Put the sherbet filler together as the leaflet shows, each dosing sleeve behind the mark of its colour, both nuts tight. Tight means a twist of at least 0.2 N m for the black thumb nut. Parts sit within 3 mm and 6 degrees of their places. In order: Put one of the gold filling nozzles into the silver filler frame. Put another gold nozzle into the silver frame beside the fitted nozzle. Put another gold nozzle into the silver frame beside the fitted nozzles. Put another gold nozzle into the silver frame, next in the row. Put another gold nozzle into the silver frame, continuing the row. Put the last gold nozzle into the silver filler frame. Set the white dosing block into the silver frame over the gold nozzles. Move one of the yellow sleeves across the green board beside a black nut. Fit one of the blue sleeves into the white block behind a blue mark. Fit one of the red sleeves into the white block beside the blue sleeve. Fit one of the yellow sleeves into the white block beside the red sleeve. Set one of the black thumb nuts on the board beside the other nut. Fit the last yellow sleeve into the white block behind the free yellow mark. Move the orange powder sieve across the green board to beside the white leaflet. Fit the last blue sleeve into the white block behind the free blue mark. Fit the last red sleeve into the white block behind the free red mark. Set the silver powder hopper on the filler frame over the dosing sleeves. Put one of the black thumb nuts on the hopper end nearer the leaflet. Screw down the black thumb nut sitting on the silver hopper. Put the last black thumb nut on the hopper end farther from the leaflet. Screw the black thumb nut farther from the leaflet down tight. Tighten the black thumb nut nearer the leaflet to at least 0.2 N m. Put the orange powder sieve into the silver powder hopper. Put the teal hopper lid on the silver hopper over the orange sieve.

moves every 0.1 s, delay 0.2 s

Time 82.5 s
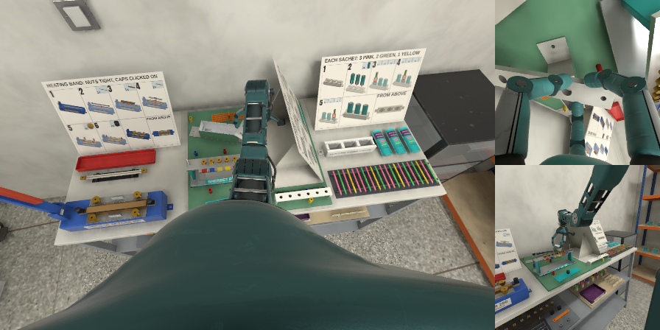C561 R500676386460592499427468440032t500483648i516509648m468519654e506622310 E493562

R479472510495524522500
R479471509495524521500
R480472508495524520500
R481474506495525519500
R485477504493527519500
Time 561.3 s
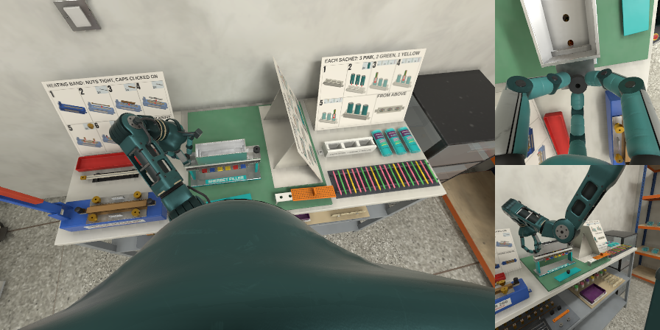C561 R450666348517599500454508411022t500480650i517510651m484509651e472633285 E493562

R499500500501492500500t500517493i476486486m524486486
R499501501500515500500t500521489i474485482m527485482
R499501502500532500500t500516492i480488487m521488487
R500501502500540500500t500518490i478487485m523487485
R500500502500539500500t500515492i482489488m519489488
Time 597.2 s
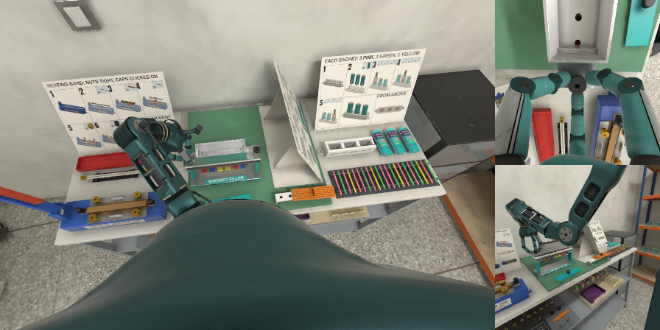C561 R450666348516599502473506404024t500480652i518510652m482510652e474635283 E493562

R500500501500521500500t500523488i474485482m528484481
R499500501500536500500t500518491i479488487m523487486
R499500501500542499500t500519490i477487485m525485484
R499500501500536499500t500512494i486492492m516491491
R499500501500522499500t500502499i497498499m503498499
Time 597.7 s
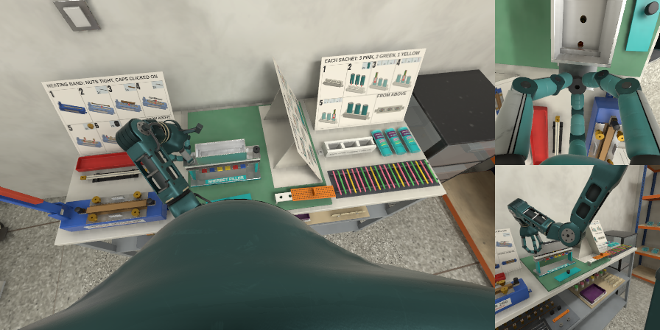C561 R450666348516599501466507406017t500483651i514508651m484509651e473634284 E493562

R500500501500502500500t500499500i501500500m499500500
R500500500500480500500t500499500m499501500
R500500499500464500500t500498500i501500500m498501500
R500500499500458500500t500498500i501501500m498501500
R501500499501463501500t500506498i493496497m507496497
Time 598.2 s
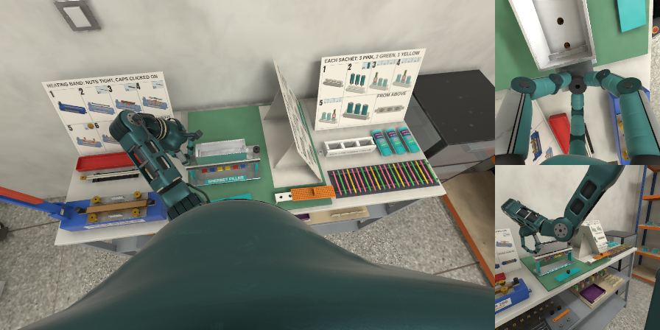C561 R450666349516599498447507416022t500481652i516509652m483510652e471632287 E493562

R501500500501480501500t500517493i480488489m521488489
R501500501500500500500t500526485i469482477m531482478
R500500501499521500500t500523487i473484480m527484481
R500500502500536500500t500520489i476486483m524486484
R500500502500542499500
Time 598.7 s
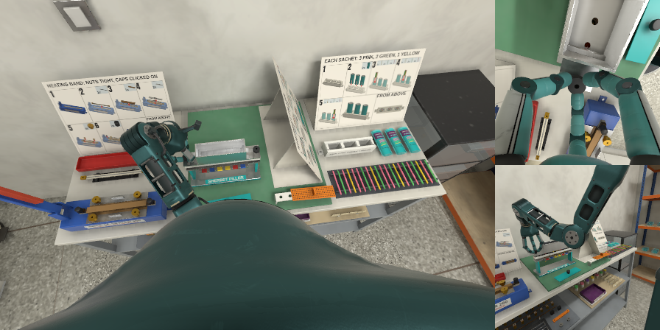C561 R450666349515599505489507401018t500483651i514508651m484509651e476637281 E493562

R501500502500537499500t500512494i486492492m514492492
R501500502500522499500t500502499i497498499m503498499
R501500501500502499500t500499500i501500500m499500500
R501500500500480500500t500498500
R501500500500465501500t500498500i501500500m499501500
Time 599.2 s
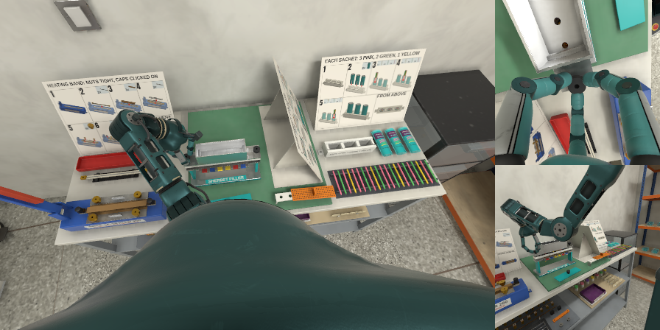C561 R450666349516599496438507422019t500482651i515509651m484509651e470630289 E493562

R501500499500458501500t500498500i501501499m498501500
R500500499501463500500t500503501i502501501m497502502
R500500499501479500500t500507498i491495496m509495497
R500500500500500500500t500518491i477487487m523487487
R500501501499521500500t500526484i467481475m534481475
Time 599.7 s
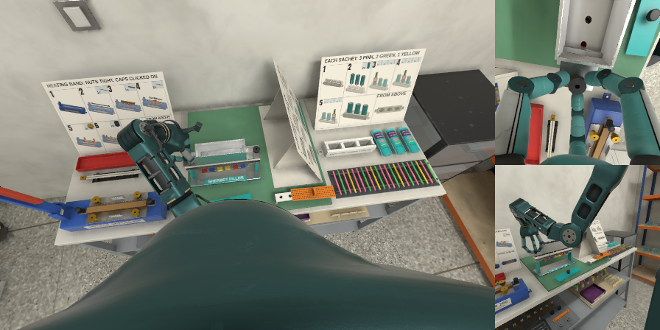C561 R450666348516599505486507401024t500480652i517510651m481511651e476636281 E493562

R500501501500536500500t500522487i474485481m528484480
R500500501500542499500t500516491i479488487m521488487
R500500501500536499500t500509495i487492493m513493493
R500500501500521499500t500502499i497498499m502499499
R500500500500501500500t500499500i500500499m499500500
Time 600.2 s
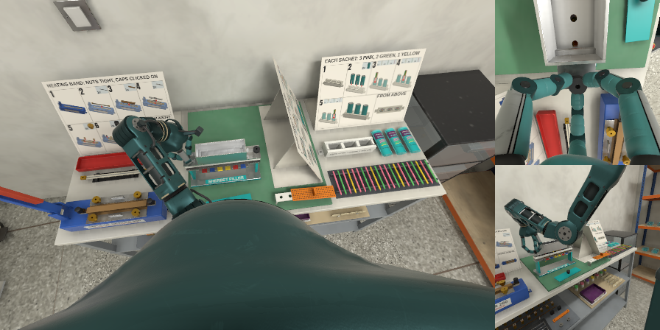C561 R450666349516599499452507412018t500483651i515508651m484509651e472633286 E493562

R500500499500479500500t500499500i501500500m499501500
R500500499500464500500t500498500i501501500m499501500
R501499499500458501500t500498500i501501500m498501500
R501499499501464501500t500504499i495497498m505497498
R501500500501479501500t500514494i483490490m517490491
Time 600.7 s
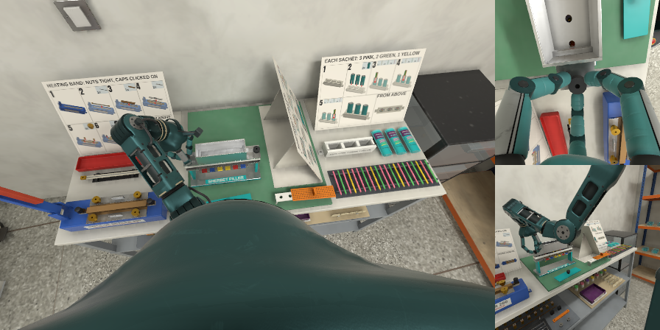C561 R450666348517599499453507412022t500481651i517510651m482510651e472633285 E493562

R500501500500500500500t500523488i472484481m528484482
R500501501499521500500i476486483m525485483
R499500501500535499500t500517491i480489487m522487486
R499500501500541499500t500519490i477487485m525485484
R499500502500536499500t500512494i486492492m516491491
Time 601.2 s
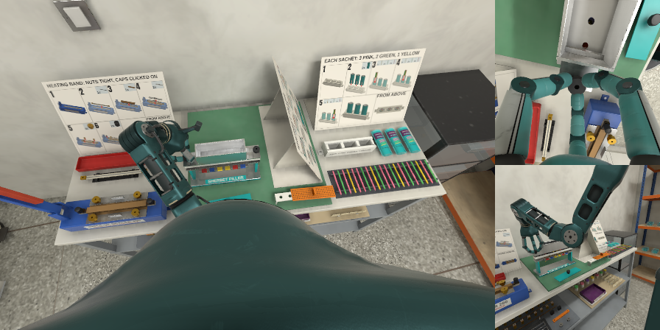C561 R450666349516599503479507402017t500483650i514508650m484509650e475636282 E493562

R500500502500522500500t500502499i497498499m503498499
R499500501500502500500t500499500i500500499m499500500
R499500500500480500500t500498500i501500500m499501500
R499500500500465500500t500498500i501500500m498501500
R501500499501458501500i501500500m498501500
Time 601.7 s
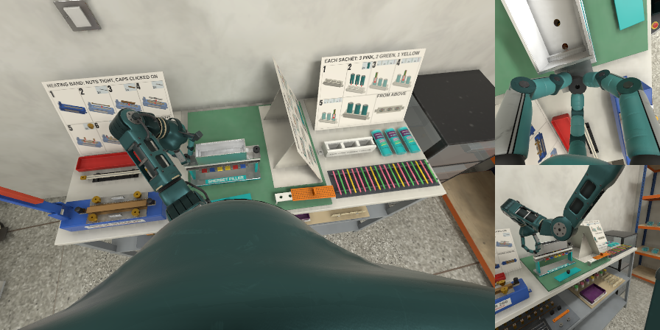C561 R450666349516599496439507421020t500482651i515509651m483510651e470630289 E493562

R501500499501464501500t500504499i495497498m505497498
R501500499501479500500t500515494i482489490m519489491
R500500500500500500500t500523488i473484481m528484482
R500500501500521500500t500517491i479488487m521488488
R500500502500536500500
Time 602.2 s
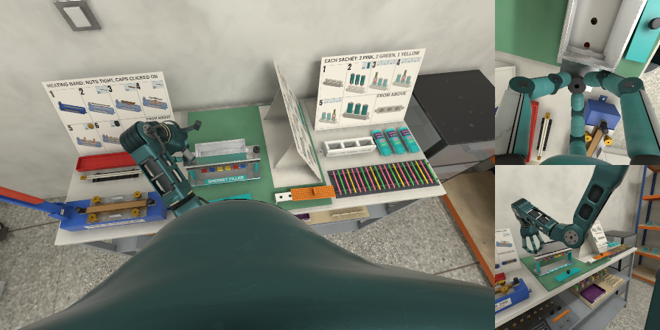C561 R450666349515599506491507401019t500482651i515509650m484509650e477637281 E493562

R500501502500542499500t500518490i479488486m521488486
R500500502500536499500t500511495i487492493m513492493
R501500502500522499500t500502499i497499499m502499499
R501500502500503500500t500499500i501500500m499500500
R501500501500480500500t500498500i501500500m499501500
